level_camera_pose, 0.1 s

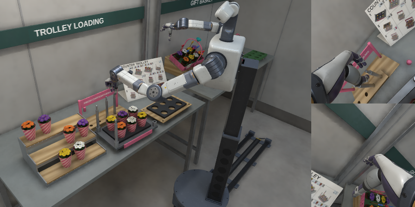R 119 647 2097, -26 90 33, -56 -43 71, 96, tips 15 -12 123, 21 106 124, 4 106 125, -13 107 122, -28 104 102. L -238 908 1579, 0 100 0, 48 0 -88, 30, tips 15 -24 124, 24 -69 126, 6 -70 125, -10 -40 66, -21 -39 60. Base. Camera 1132, 3 53 85, 100 -6 0
R530662774474590533444457571096t500500500i500500500m500500500r500500500l500500500 L440727645500600500548500412030t500500500i500500500m500500500r500500500l500500500 B500500500

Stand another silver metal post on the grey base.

L440735645500600500548500412030l500500499
